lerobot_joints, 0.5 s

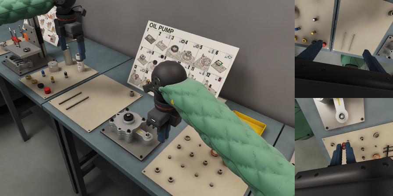R joints 88 44 -77 119 -86 101 -14, 655 -124 878, 0 0 -100, 100 0 0, 11. L joints 99 62 -80 110 100 -105 50, 698 361 981, -1 0 -100, 0 -100 0, 110. Torso joints 456. Base. Camera 251 -380 1388, 62 50 -61, 64 -77 3
{"right_j1.pos": 87.9, "right_j2.pos": 43.7, "right_j3.pos": -77.3, "right_j4.pos": 118.9, "right_j5.pos": -86.4, "right_j6.pos": 100.6, "right_j7.pos": -14.5, "right_grip.pos": 10, "left_j1.pos": 99.4, "left_j2.pos": 61.9, "left_j3.pos": -80.4, "left_j4.pos": 110.0, "left_j5.pos": 100.3, "left_j6.pos": -105.3, "left_j7.pos": 50.0, "left_grip.pos": 100, "t1.pos": 456.1, "forward.pos": 0.0, "left.pos": 0.0, "turn_left.pos": 0.0}

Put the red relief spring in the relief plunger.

{"right_j1.pos": 88.0, "right_j2.pos": 36.4, "right_j3.pos": -77.8, "right_j4.pos": 115.4, "right_j5.pos": -87.3, "right_j6.pos": 100.5, "right_j7.pos": -10.9, "right_grip.pos": 9, "left_j1.pos": 99.5, "left_j2.pos": 61.8, "left_j3.pos": -80.4, "left_j4.pos": 110.1, "left_j5.pos": 100.3, "left_j6.pos": -105.3, "left_j7.pos": 50.1, "left_grip.pos": 100, "t1.pos": 456.0, "forward.pos": 0.1, "left.pos": 0.0, "turn_left.pos": 0.0}
